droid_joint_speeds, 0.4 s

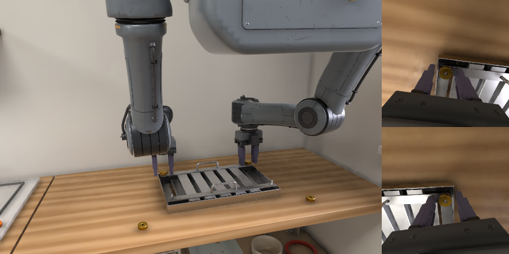R joints 15 -7 -21 73 62 -89 129, 474 -141 49, 0 0 -100, 18 -98 0, 46. L joints 11 -1 3 79 -63 -91 -120, 458 190 49, 0 0 -100, -1 -100 0, 46. Torso joints 729. Base. Camera -473 260 458, 95 -18 -26, -19 -98 -3

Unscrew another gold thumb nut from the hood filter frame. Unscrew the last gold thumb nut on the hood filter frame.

[-0.01, -0.01, 0.04, 0.01, -0.02, 0.00, -0.02, 0.84, 0.00, 0.00, 0.00, 0.00, 0.00, 0.00, 0.00, 0.84, 0.000, 0.000, 0.000, 0.000]
